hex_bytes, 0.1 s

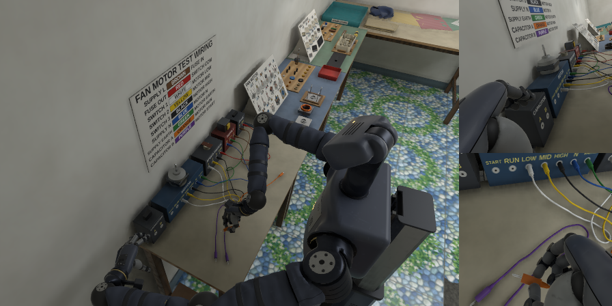R 5 1087 650, -23 86 -46, -44 33 83, 1, tips 17 34 106, 19 56 108, 7 44 67, -10 41 60, -21 41 54. L -283 1014 512, 36 80 48, 13 47 -87, 96, tips 15 12 123, 21 -106 124, 4 -106 125, -13 -107 122, -28 -104 102. Camera 1166, 1 70 71, 100 -1 0

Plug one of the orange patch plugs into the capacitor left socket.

87B79186985A80D80CFEC800800800800800800800800800800800800800800800800800800800800800000800800800800800800800800800800800800800800800
